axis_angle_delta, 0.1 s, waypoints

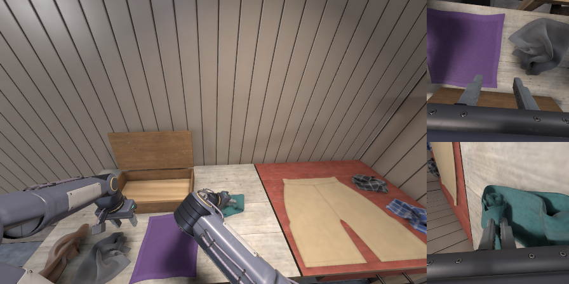R 547 -162 29, 21 -79 -57, -14 55 -82, 8. L 368 310 221, 0 -1 -100, 0 100 -1, 51. Base. Camera 61 -5 796, 83 -6 -56, -8 -100 0

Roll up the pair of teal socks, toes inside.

right position: 0.0 0.1 0.5; rotation: 0.86 0.06 0.50 0.4; gripper: 2.6
left position: 0.0 -0.1 0.0; rotation: 0.48 -0.08 0.87 0.5
base: 0.0 0.0 0.0
